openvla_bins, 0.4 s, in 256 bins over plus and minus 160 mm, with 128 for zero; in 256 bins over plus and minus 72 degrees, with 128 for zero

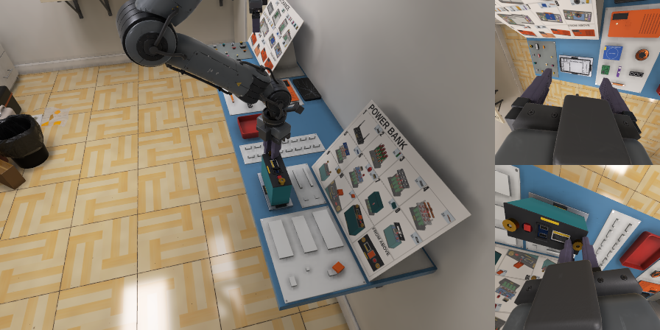R 76 -43 964, 1 68 73, -67 -54 51, 20. L 32 -591 1247, 4 38 93, 4 92 -38, 94. Base. Camera 1622, 0 -68 -73

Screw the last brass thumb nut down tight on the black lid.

128 128 127 128 124 123 89 128 128 128 128 128 128 255 128 128 128
